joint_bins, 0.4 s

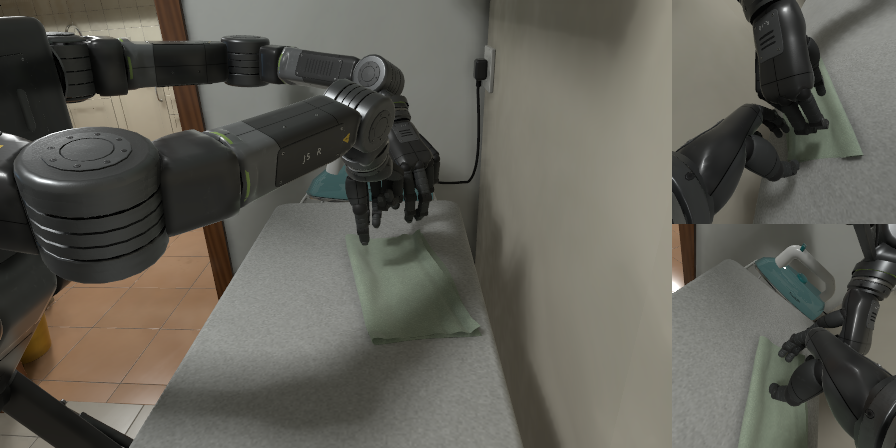R joints 79 1 -81 61 93 -59 -32, 516 140 938, 2 -1 -100, 9 100 0, 44, tips 15 17 124, 23 76 125, 6 76 126, -10 40 66, -21 39 60. L joints 85 46 -90 76 111 -52 -41, 572 207 942, 2 -3 -100, -47 88 -3, 46, tips 15 -16 125, 24 -77 125, 6 -77 126, -10 -40 66, -21 -39 60. Torso joints 315. Camera 575 -519 1254, -15 90 -42, 99 13 -7

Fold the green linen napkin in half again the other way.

134 100 119 93 161 116 76 117 128 128 128 128 128 128 128 128 128 128 128 128 128 128 128 121 109 140 87 150 92 64 122 128 128 128 128 128 128 128 128 128 128 128 128 128 128 128 127
